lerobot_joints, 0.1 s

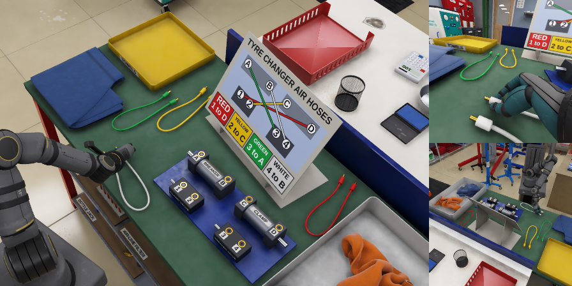R joints 114 -40 123 130 144 37 -72, 499 145 12, 22 57 -79, 93 -36 0, 3, tips 13 28 104, 14 49 105, 5 37 57. Torso joints 530. Base. Camera -124 -611 1315, 51 33 -80, 58 -81 4
{"j1.pos": 113.7, "j2.pos": -40.0, "j3.pos": 123.5, "j4.pos": 130.4, "j5.pos": 143.8, "j6.pos": 36.7, "j7.pos": -71.6, "grip.pos": 3, "thumb_x.pos": 13.4, "thumb_y.pos": 27.6, "thumb_z.pos": 104.3, "index_x.pos": 13.7, "index_y.pos": 49.0, "index_z.pos": 105.3, "middle_x.pos": 5.3, "middle_y.pos": 36.6, "middle_z.pos": 57.3, "t1.pos": 530.0, "forward.pos": 0.0, "left.pos": 0.0, "turn_left.pos": 0.0}

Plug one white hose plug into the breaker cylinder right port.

{"j1.pos": 112.9, "j2.pos": -37.4, "j3.pos": 122.2, "j4.pos": 130.6, "j5.pos": 141.5, "j6.pos": 35.0, "j7.pos": -71.0, "grip.pos": 0, "thumb_x.pos": 14.3, "thumb_y.pos": 36.4, "thumb_z.pos": 101.4, "index_x.pos": 14.8, "index_y.pos": 40.4, "index_z.pos": 102.4, "middle_x.pos": 5.3, "middle_y.pos": 36.6, "middle_z.pos": 54.5, "t1.pos": 530.0, "forward.pos": 0.0, "left.pos": 0.0, "turn_left.pos": 0.0}
